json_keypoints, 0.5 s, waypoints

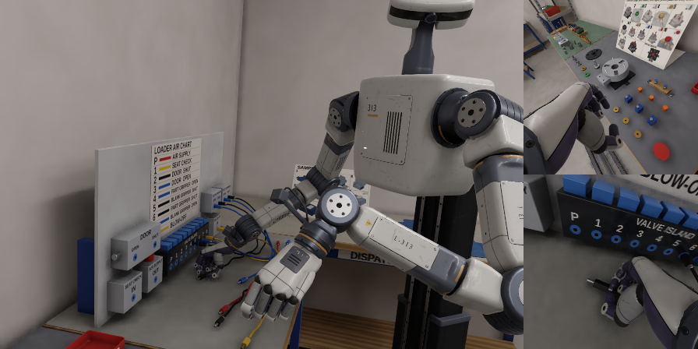R 403 -476 -5, 28 22 -93, 62 -78 0, 1, tips 18 34 105, 18 58 107, 6 43 73, -10 40 66, -21 39 60. L 524 197 228, 20 -29 -93, -82 -57 0, 18, tips 17 -24 106, 17 -70 107, 6 -44 74, -10 -40 66, -22 -39 60. Base. Camera 804 788 574, -41 -90 -16, -91 41 7
{"right": {"points": [369.5, -502.2, 107.2, 396.9, -467.4, -4.9, 410.1, -484.0, -4.8], "thumb": [18.0, 34.1, 105.3], "index": [18.5, 57.7, 106.9], "middle": [6.3, 43.1, 73.3], "ring": [-10.0, 39.9, 65.7], "little": [-21.4, 38.9, 59.5]}, "left": {"points": [499.1, 232.6, 340.5, 507.8, 186.4, 228.4, 539.3, 208.4, 228.4], "thumb": [17.2, -23.5, 106.4], "index": [17.2, -70.1, 107.1], "middle": [6.4, -43.8, 73.9], "ring": [-10.2, -40.3, 65.8], "little": [-21.8, -38.7, 59.9]}, "base": [0.0, 0.0, 0.000]}

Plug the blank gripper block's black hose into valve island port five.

{"right": {"points": [369.7, -502.2, 106.8, 397.3, -467.8, -5.3, 409.7, -483.5, -5.2], "thumb": [18.6, 44.5, 101.9], "index": [20.7, 47.2, 103.0], "middle": [6.4, 43.1, 67.3], "ring": [-9.9, 40.1, 60.9], "little": [-19.9, 39.9, 54.0]}, "left": {"points": [499.4, 232.4, 340.4, 508.0, 186.2, 228.3, 539.7, 208.3, 228.3], "thumb": [17.2, -22.6, 106.4], "middle": [6.2, -43.9, 73.5], "ring": [-10.2, -40.5, 65.4], "little": [-21.5, -38.7, 59.8]}}
